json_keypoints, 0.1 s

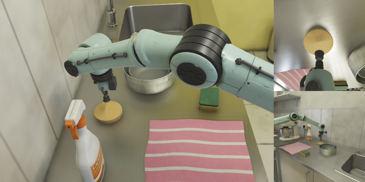R 898 -432 70, 0 0 -100, 0 -100 0, 40. Camera 692 283 710, 11 -76 -64, -99 -7 -8
{"arm": {"points": [897.8, -432.8, 190.1, 897.9, -402.2, 70.3, 897.9, -462.2, 70.0]}}

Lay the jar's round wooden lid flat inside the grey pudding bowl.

{"arm": {"points": [899.5, -430.8, 185.8, 899.8, -400.0, 66.0, 899.9, -460.0, 65.6]}}
